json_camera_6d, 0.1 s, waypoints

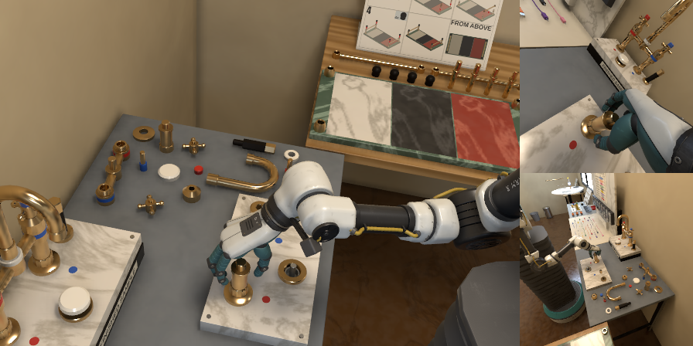R -35 185 1027, -8 72 69, -97 9 -21, 49, tips 15 15 124, 24 79 125, 7 79 125, -10 41 66, -21 39 59. Base. Camera 938, 8 -72 -69
{"arm": {"position": [-0.035, 0.185, 1.027], "rotation": [0.214, 0.691, -0.691, -0.974, 0.094, -0.208], "gripper": 0.049, "thumb": [0.015, 0.015, 0.124], "index": [0.024, 0.079, 0.125], "middle": [0.007, 0.079, 0.125], "ring": [-0.010, 0.041, 0.066], "little": [-0.021, 0.039, 0.059]}, "base": [0.000, 0.000, 0.000]}

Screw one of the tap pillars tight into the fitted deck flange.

{"arm": {"position": [-0.035, 0.184, 1.027], "rotation": [0.640, 0.566, -0.520, -0.764, 0.396, -0.509], "gripper": 0.049, "thumb": [0.015, 0.015, 0.124], "index": [0.023, 0.078, 0.125], "middle": [0.007, 0.078, 0.125], "ring": [-0.010, 0.041, 0.066], "little": [-0.021, 0.039, 0.059]}, "base": [0.000, 0.001, 0.001]}
